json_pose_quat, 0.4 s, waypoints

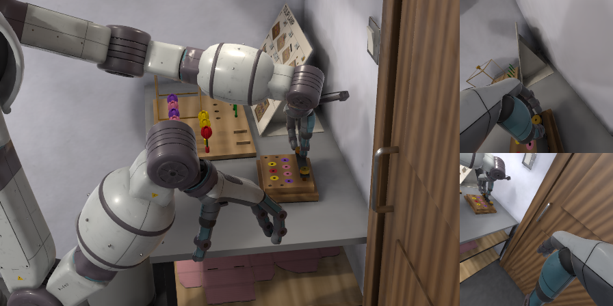R 419 -407 257, 0 0 -100, 100 0 0, 119, tips 21 -13 152, 30 130 154, 6 130 155. L 854 119 81, 1 -3 -100, -23 -97 2, 25, tips 21 -35 154, 34 -80 155, 9 -80 154. Base. Camera -42 -1424 1068, 36 80 -49, 90 -42 -3
{"right": {"position": [0.419, -0.407, 0.257], "rotation": [0.000, -0.707, -0.707, 0.001], "gripper": 0.119, "thumb": [0.021, -0.013, 0.152], "index": [0.030, 0.130, 0.154], "middle": [0.006, 0.130, 0.155]}, "left": {"position": [0.854, 0.119, 0.081], "rotation": [0.012, 0.993, -0.114, 0.009], "gripper": 0.025, "thumb": [0.021, -0.035, 0.154], "index": [0.034, -0.080, 0.155], "middle": [0.009, -0.080, 0.154]}, "base": [0.000, 0.000, 0.000]}

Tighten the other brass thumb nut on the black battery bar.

{"right": {"position": [0.418, -0.406, 0.257], "rotation": [0.000, -0.707, -0.707, 0.000]}, "left": {"position": [0.853, 0.120, 0.081], "rotation": [0.001, 0.998, -0.066, 0.003], "gripper": 0.024, "thumb": [0.022, -0.035, 0.154], "middle": [0.009, -0.080, 0.155]}}
